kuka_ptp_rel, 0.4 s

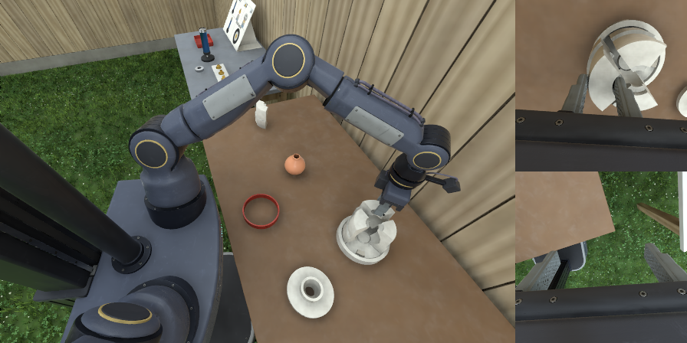R joints 19 8 -6 98 -19 66 -19, 375 -424 255, 0 0 -100, 0 -100 0, 110. L joints -4 63 21 58 -40 72 -2, 614 73 131, 0 0 -100, -56 -83 0, 34. Torso joints 585. Base. Camera 265 -208 681, 4 61 -79, 100 -8 -2

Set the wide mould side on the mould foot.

L: PTP_REL {A1 -1.14, A2 -0.05, A3 -0.40, A4 1.60, A5 -0.54, A6 -1.18, A7 1.57}
L: GRIP(28.5)
